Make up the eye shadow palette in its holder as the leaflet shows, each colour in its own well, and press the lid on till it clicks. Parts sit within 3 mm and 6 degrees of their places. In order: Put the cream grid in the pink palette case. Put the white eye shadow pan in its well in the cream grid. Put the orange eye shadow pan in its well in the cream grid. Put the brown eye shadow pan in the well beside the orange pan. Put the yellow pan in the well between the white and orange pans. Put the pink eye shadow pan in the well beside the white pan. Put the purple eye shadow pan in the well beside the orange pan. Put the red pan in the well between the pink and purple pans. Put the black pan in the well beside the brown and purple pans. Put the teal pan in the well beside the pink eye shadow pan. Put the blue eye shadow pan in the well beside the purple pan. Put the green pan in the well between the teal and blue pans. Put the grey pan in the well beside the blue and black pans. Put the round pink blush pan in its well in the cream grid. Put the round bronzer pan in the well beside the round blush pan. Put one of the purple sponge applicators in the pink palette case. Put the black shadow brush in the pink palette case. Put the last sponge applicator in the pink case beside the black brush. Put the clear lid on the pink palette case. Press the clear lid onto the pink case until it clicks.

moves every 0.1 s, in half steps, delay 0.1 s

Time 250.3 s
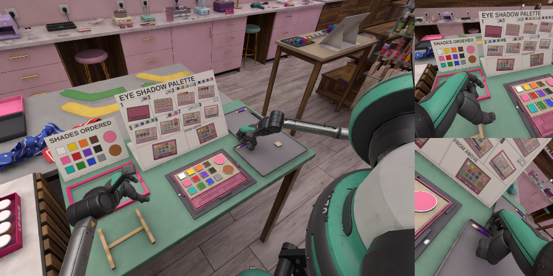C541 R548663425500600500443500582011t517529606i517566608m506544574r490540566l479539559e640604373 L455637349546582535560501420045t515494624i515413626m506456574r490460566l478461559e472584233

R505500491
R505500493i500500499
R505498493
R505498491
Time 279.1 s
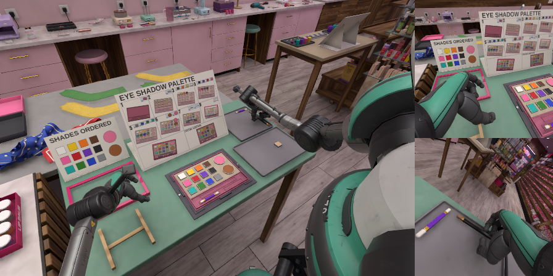C541 R572662475508600505582491556005t518532607i518562608m506543574r490540566l479539560e590609385 L455637349546582535560501420045t515494624i515413626m506456574r490460566l478461559e472584233

R500504500
R500504500
R500504500
R500500500
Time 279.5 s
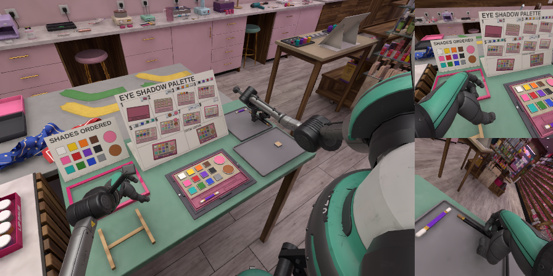C541 R572663475508600505582491556005t518532607i518562607m506543574r490540566l479539560e590609385 L455637349546582535560501420045t515494624i515413626m506456574r490460566l478461559e472584233

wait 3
Ri499500501
hold
R498500499
R497500497
R495500496
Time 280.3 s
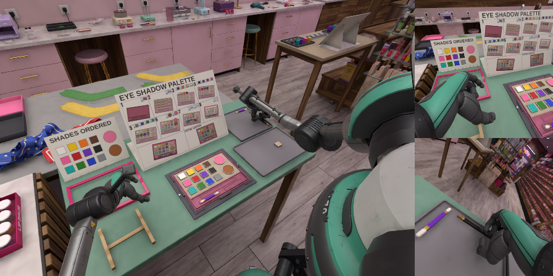C541 R571663475508600505582491556005t518532606i518562608m506543574r490540566l479539560e590609385 L455637349546582535560501420045t515494624i515413626m506456574r490460566l478461559e472584233

R493500495
R491500495
R489500494i499500500
R490502492
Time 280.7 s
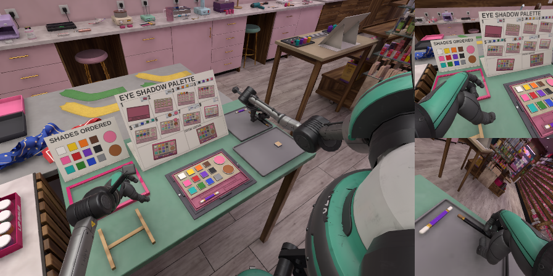C541 R570663474508600505582491556005t518532606i518562608m506543574r490540566l479539560e589610384 L455637349546582535560501420045t515494624i515413626m506456574r490460566l478461559e472584233

R490502492i500500499
R490502492
R488502491
R488502493
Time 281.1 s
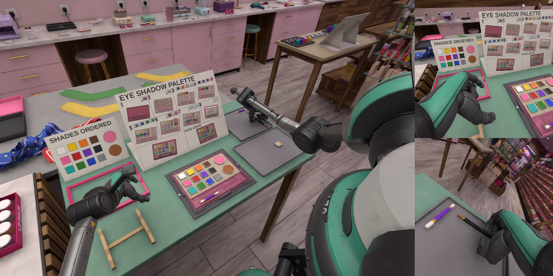C541 R568663473508600505582491556005t518532606i518562607m506543574r490540566l479539560e589610384 L455637349546582535560501420045t515494624i515413626m506456574r490460566l478461559e472584233

R489502494
R490502492
R490502492
R488502491i499499501
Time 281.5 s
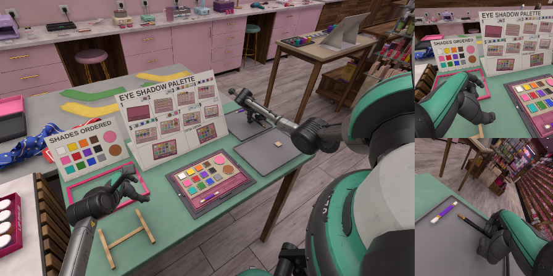C541 R566663471508600505582491556005t518532606i518562607m506543574r490540566l479539560e588611383 L455637349546582535560501420045t515494624i515413626m506456574r490460566l478461559e472584233

R488502493
R488502491
R492502493i499500501
R493504495
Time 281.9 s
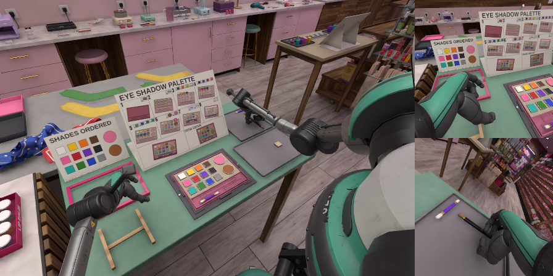C541 R563663470508600505582491556005t518532606i518561607m506543574r490540566l479539560e586611382 L455637349546582535560501420045t515494624i515413626m506456574r490460566l478461559e472584233

R495504496
R495504496
R496504499i499500502
hold
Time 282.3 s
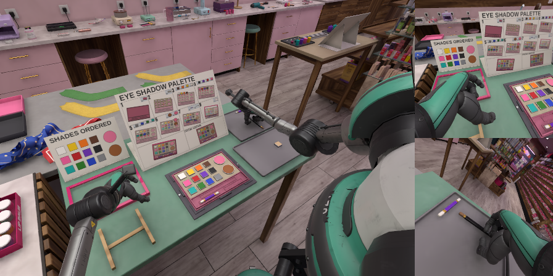C541 R562663469508600505582491556005t518532606i518561607m506543574r490540566l479539560e586611382 L455637349546582535560501420045t515494624i515413626m506456574r490460566l478461559e472584233

Ri499501501
hold
hold
hold
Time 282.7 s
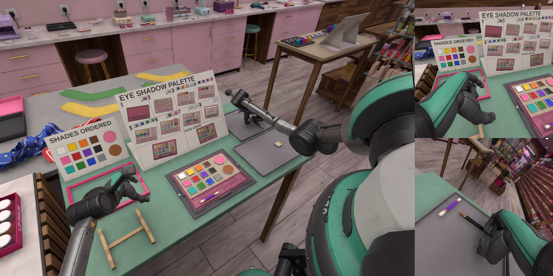C541 R562663469508600505582491556005t518532606i518561608m506543574r490540566l479539560e586611382 L455637349546582535560501420045t515494624i515413626m506456574r490460566l478461559e472584233

hold
hold
R500500500
R502498501
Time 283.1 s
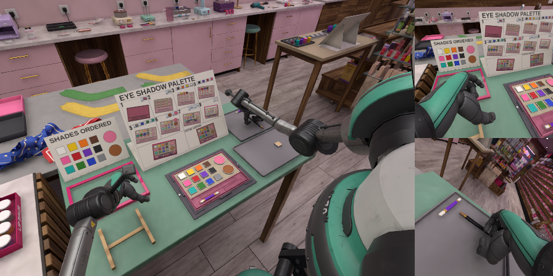C541 R562663469508600505582491556005t518532606i518561608m506543574r490540566l479539560e586611382 L455637349546582535560501420045t515494624i515413626m506456574r490460566l478461559e472584233

R502494501
R502490501499502502500t500499500i499502501
R505490504499502504500i500501500
R510492508497504508500t500498500i500502499
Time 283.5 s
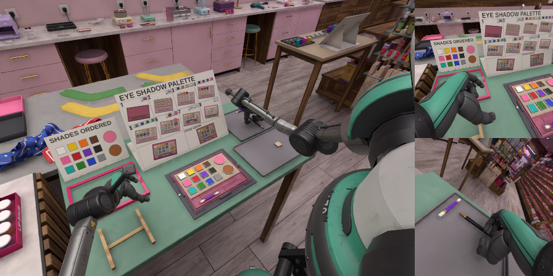C541 R562662469507600505582491556006t518532606i518562609m506543574r490540566l479539560e586611382 L455637349546582535560501420045t515494624i515413626m506456574r490460566l478461559e472584233

R512494509495504507500i500501499
R512496509495504507500t500498500i500501499
R510498508495502507500
R509500505498502506500
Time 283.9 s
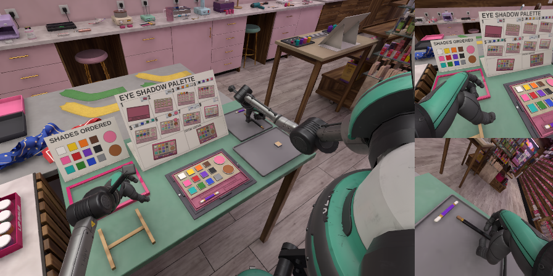C541 R564661470504600502584496554008t518530606i518564608m506543574r490540566l479539560e587610383 L455637349546582535560501420045t515494624i515413626m506456574r490460566l478461559e472584233

hold
R502502501
hold
hold
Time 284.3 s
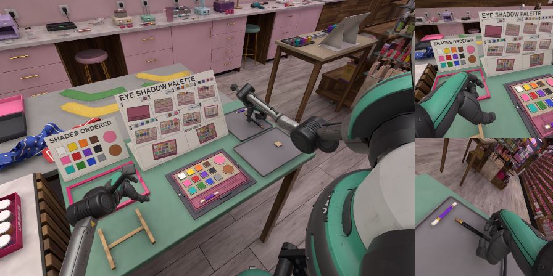C541 R565661471500600501585499553009t518529606i518564608m506543574r490540566l479539560e587610384 L455637349546582535560501420045t515494624i515413626m506456574r490460566l478461559e472584233

R500500500
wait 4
R502500501
R504502501
R504504501
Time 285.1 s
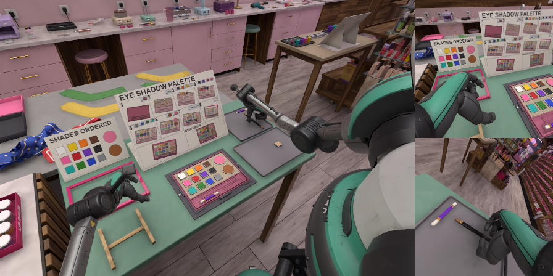C541 R565662471500600501585499553009t518529606i518564608m506543574r490540566l479539560e587610384 L455637349546582535560501420045t515494624i515413626m506456574r490460566l478461559e472584233

R502506501498498499500
R500508500
R500510500500500500500
R500510500
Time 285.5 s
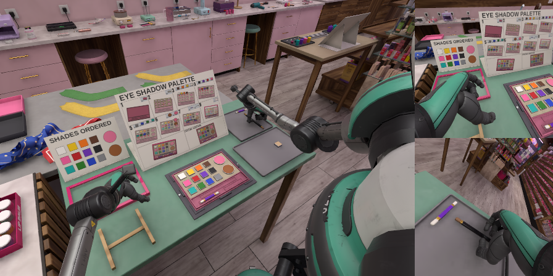C541 R566663471501600500584499554009t518529606i518564608m506543574r490540566l479539560e587610384 L455637349546582535560501420045t515494624i515413626m506456574r490460566l478461559e472584233

R500508500
R500508500
R501510498
R500500500
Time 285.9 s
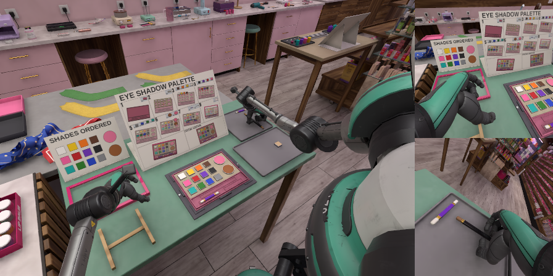C541 R566665472501600500584499554009t518529606i518564607m506543574r490540566l479539560e587610384 L455637349546582535560501420045t515494624i515413626m506456574r490460566l478461559e472584233

R501498498
Ri500501501
hold
hold
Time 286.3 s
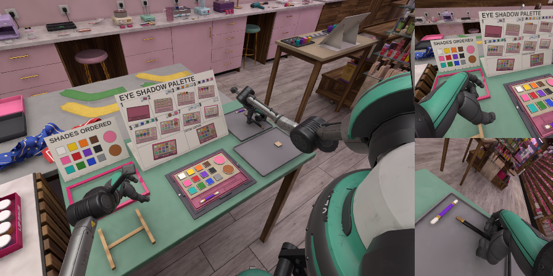C541 R566665471501600500584499554010t518529606i518564608m506543574r490540566l479539560e587610384 L455637349546582535560501420045t515494624i515413626m506456574r490460566l478461559e472584233

R500500500
Rt500501500i500499500
Rt500505500i500495500
hold
Ri501495500
Rt500502500i501495500
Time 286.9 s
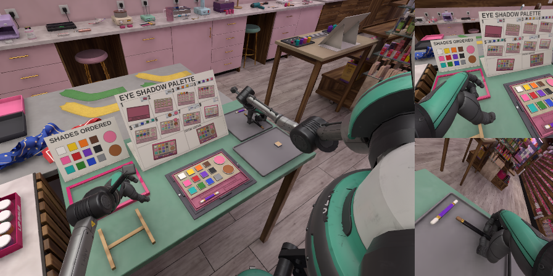C541 R566665471501600500584499554003t518534606i518560608m506543574r490540566l479539560e587610384 L455637349546582535560501420045t515494624i515413626m506456574r490460566l478461559e472584233

Ri501495500
Rt500502500i500495500
Rt500501500i500498500
Rt500500499i500499499m500500499r500500499
R501502498t500502498i500498498m500500497r500500497l500500497
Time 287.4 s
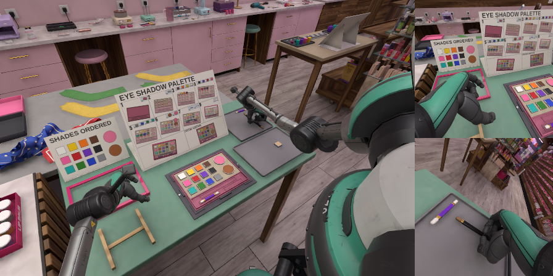C541 R566665471501600500584499554000t518535607i519555608m506543574r490540566l479539560e587610384 L455637349546582535560501420045t515494624i515413626m506456574r490460566l478461559e472584233

Rl501500497
R500502500t501504498i501496499m500500497r500500497
R500502500m500500497r500500497l501501498
Rt500503499m500500497l500500498
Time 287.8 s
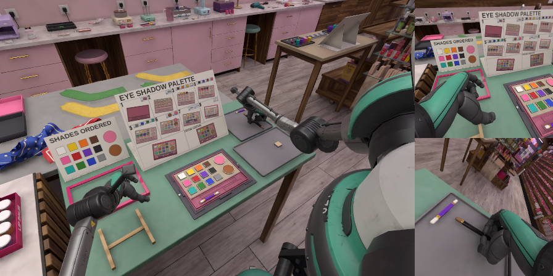C541 R566665471501600500584499554000t518535606i519555607m506543571r490540563l479539557e587610384 L455637349546582535560501420045t515494624i515413626m506456574r490460566l478461559e472584233

Ri500497499m500500497r500500497l500500498
Rm500500497l500500498
hold
Rm500500497r500501498l500501498
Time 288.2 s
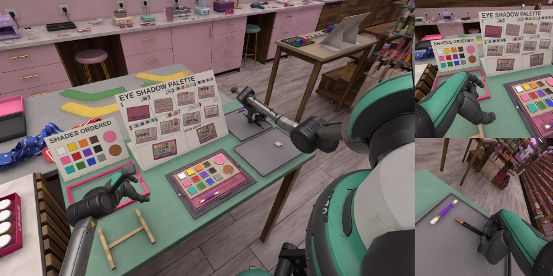C541 R566665471501600501584499554000t517535606i519554607m506544567r490540560l479540554e587610384 L455637349546582535560501420045t515494624i515413626m506456574r490460566l478461559e472584233

hold
R500500500
R500498500m500501500r499502499
R500494500
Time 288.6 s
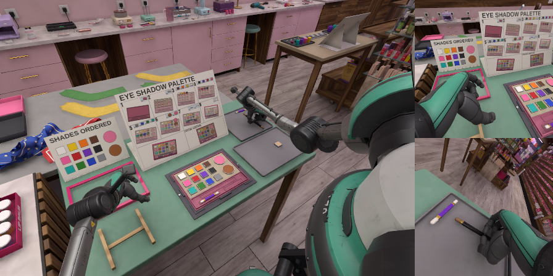C541 R566665471501600501584499554000t517535606i519554607m507544565r490541558l478541552e587610384 L455637349546582535560501420045t515494624i515413626m506456574r490460566l478461559e472584233

R503488499
R503480499
R501474498
R500470500
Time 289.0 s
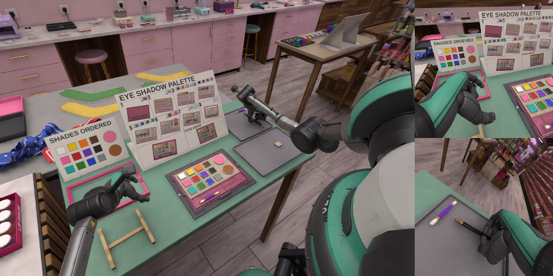C541 R566663471501600500584499554000t517535606i519555608m507544565r490542557l478541552e588610384 L455637349546582535560501420045t515494624i515413626m506456574r490460566l478461559e472584233

R498472495500496500500
R497478486500492500500
R495488473500486500500
R491496465500482500500
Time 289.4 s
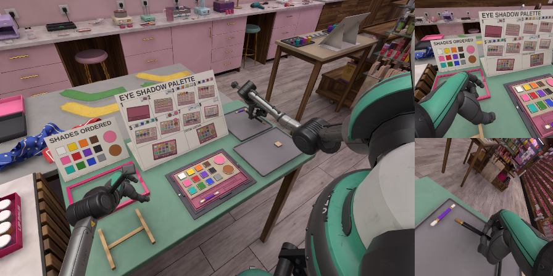C541 R565657470500600501583499556000t517535606i519555608m507544565r490542557l478541552e589611383 L455637349546582535560501420045t515494624i515413626m506456574r490460566l478461559e472584233

R488500457500476500500
R486502450498474499500
R486502444498472499500
R483500441499470502500
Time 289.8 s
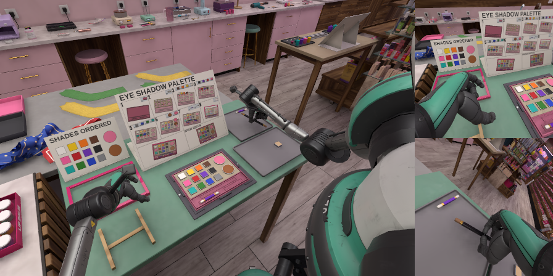C541 R563657462501600501573499568000t517535606i519555608m507544565r490542557l478541552e596618376 L455637349546582535560501420045t515494624i515413626m506456574r490460566l478461559e472584233

R483498436499468502500
R481498434500466500500
R478500431498464499500t501504499i501496498e547514464
R478500431498464499500e548510466
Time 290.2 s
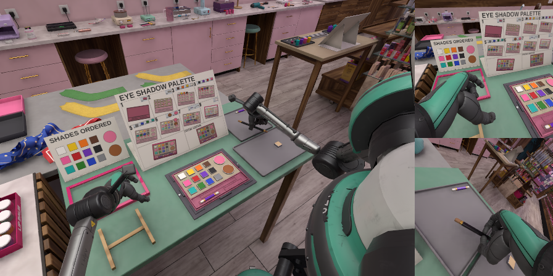C541 R560657449500600501556499583000t517535606i519555608m507544565r490542557l478541552e605623367 L455637349546582535560501420045t515494624i515413626m506456574r490460566l478461559e472584233

R478500431498464499500e546508468
R476502430500464500500e542506466
R475502429500464500500e539504467
R473502427499464502500e536500471
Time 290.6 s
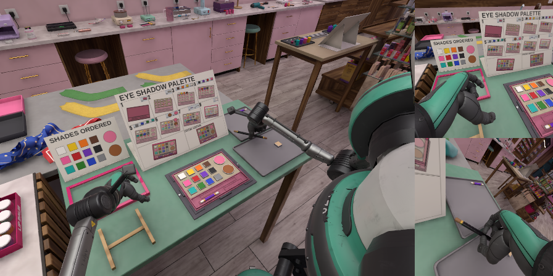C541 R555657434501600501532499595000t518536606i519555608m507545565r490542557l478541552e615625360 L455637349546582535560501420045t515494624i515413626m506456574r490460566l478461559e472584233

R472504424497466501500e535498474
R470502423498466499500
R471500426500464500500
R473500428500464500500
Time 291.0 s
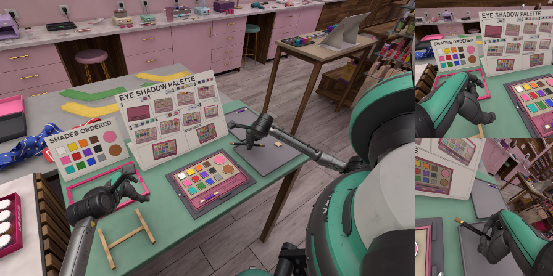C541 R549657418501600501507499600000t518536606i519555608m507545565r490542557l478541552e622624355 L455637349546582535560501420045t515494624i515413626m506456574r490460566l478461559e472584233

R473500428498464499500
R473498428497464501500
R475498429499466502500
R475498434500468500500e522490499
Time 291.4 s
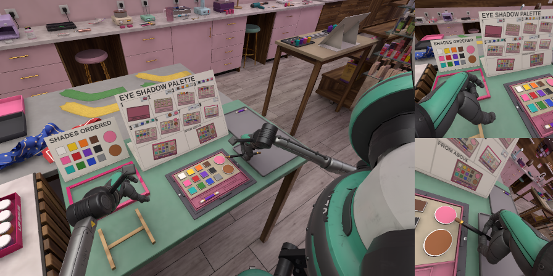C541 R544657405501600501485500599000t518536606i519555608m507545565r490542557l478541552e628623351 L455637349546582535560501420045t515494624i515413626m506456574r490460566l478461559e472584233

R471500439500472500500e509496503
R465500443497478501500e495502502
R459500449497484501500
R457500455500488500500
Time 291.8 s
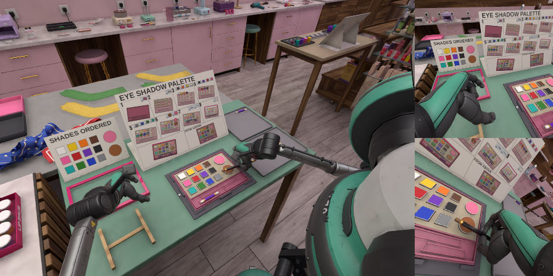C541 R539657392500600501464499593000t518536606i519555608m507545565r490542557l478541552e630623351 L455637349546582535560501420045t515494624i515413626m506456574r490460566l478461559e472584233

R457500459500490500500
R461500460500490500500
R464498464500490500500
R467498467499492502500
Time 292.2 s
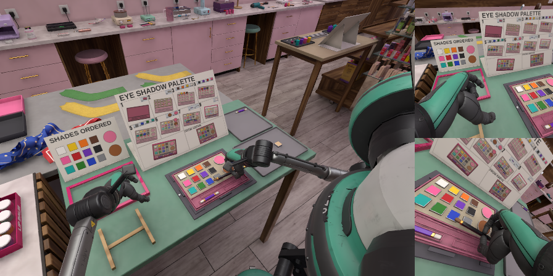C541 R529657382500600501455499589000t518536606i519555608m507545565r490542557l478541552e624625350 L455637349546582535560501420045t515494624i515413626m506456574r490460566l478461559e472584233

R470498470497492501500
R472500471498492499500
R473500473500494500500
R477498477500494500500
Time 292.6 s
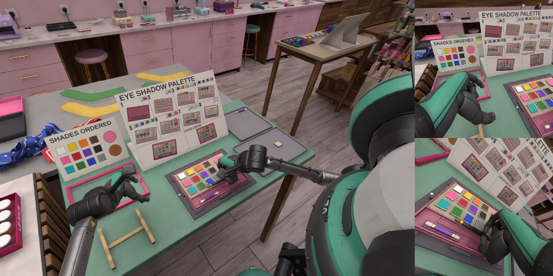C541 R523657375500600500450500586000t518536606i519555608m507545565r490542557l478541552e618627349 L455637349546582535560501420045t515494624i515413626m506456574r490460566l478461559e472584233

R483502483
R488506487499498502500
R492510493499498502500
R497512497
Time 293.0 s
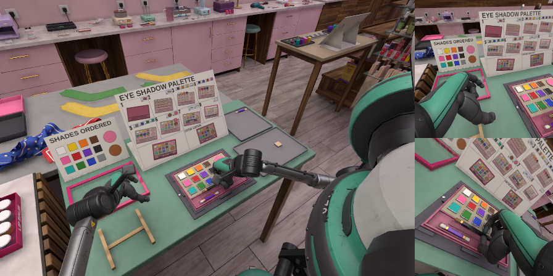C541 R518658371500600500447500585000t518536606i519555608m507545565r490542557l478541552e615628348 L455637349546582535560501420045t515494624i515413626m506456574r490460566l478461559e472584233

R499512497
R501510498
R501506498
hold
